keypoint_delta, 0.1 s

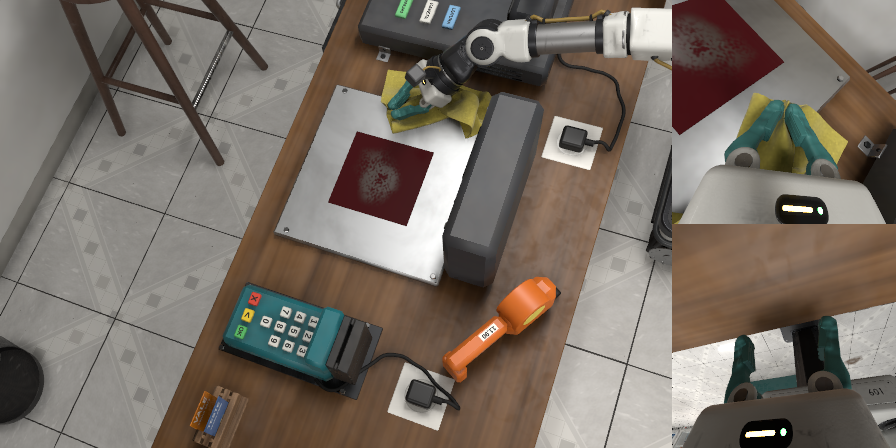R 392 1203 911, 0 100 0, 36 0 93, 72. L -70 1228 693, -78 59 -22, -27 0 96, 2. Camera 1256, -13 92 37, 99 14 0

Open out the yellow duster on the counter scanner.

R500500500500500500500500500 L500496501499496493496496502
